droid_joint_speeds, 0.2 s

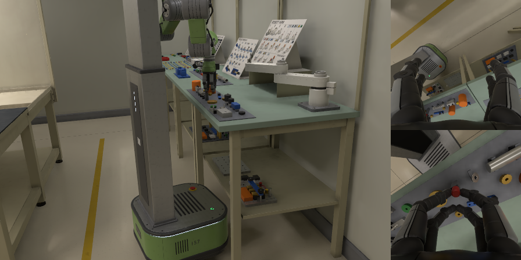R joints -57 -30 43 84 139 120 146, 241 55 845, 0 0 -100, 64 77 0, 12, tips 19 -14 146, 18 14 147, -18 7 146, -18 -6 147. L joints 100 -30 71 74 115 154 -119, 21 539 989, 0 0 -100, 68 73 0, 126, tips 18 74 147, 18 -74 147, -18 -74 147, -18 74 147. Torso joints 808. Base. Camera -547 -1557 1196, 38 88 -30, 91 -41 -4

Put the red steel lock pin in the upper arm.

[0.00, -0.07, 0.14, 0.06, -0.12, 0.21, -0.11, 1.00, 0.000, 0.008, -0.003, 0.000, -0.007, -0.004, 0.000, -0.009, -0.005, 0.000, 0.002, -0.004, 0.00, 0.00, 0.00, 0.00, 0.00, 0.00, 0.00, 0.00, 0.000, 0.000, 0.000, 0.000, 0.000, 0.000, 0.000, 0.000, 0.000, 0.000, 0.000, 0.000, 0.000, 0.000, 0.000, 0.00]
